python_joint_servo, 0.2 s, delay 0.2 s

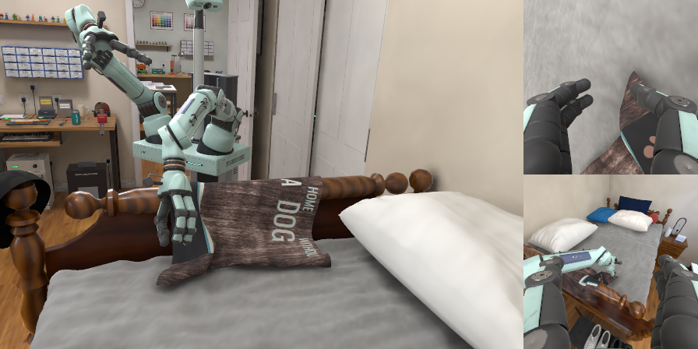R joints -10 52 55 52 -37 54 44, 710 242 1449, 30 87 -39, 94 -33 0, 152, tips 0 -92 177, 15 91 178, -15 91 178. L joints 13 60 -16 40 -32 49 44, 874 574 1024, 46 32 -83, -25 -85 -47, 65, tips 0 44 176, 15 -43 178, -15 -43 178. Torso joints 578. Camera 1598 1186 1526, -85 -42 -32, -46 89 5
right.servo_j([-0.167, 0.903, 0.964, 0.902, -0.649, 0.937, 0.768])
right.gripper.move(0.152)
right.move_thumb(0.000, -0.092, 0.177)
right.move_index(0.015, 0.091, 0.178)
right.move_middle(-0.015, 0.091, 0.178)
left.servo_j([0.223, 1.047, -0.272, 0.690, -0.557, 0.861, 0.774])
left.gripper.move(0.065)
left.move_thumb(0.000, 0.044, 0.176)
left.move_index(0.015, -0.043, 0.178)
left.move_middle(-0.015, -0.043, 0.178)
torso.move(0.578)

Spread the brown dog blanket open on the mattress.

right.servo_j([-0.166, 0.902, 0.965, 0.903, -0.649, 0.936, 0.769])
right.move_index(0.015, 0.090, 0.178)
left.servo_j([0.210, 1.026, -0.308, 0.663, -0.515, 1.044, 0.926])
left.gripper.move(0.066)
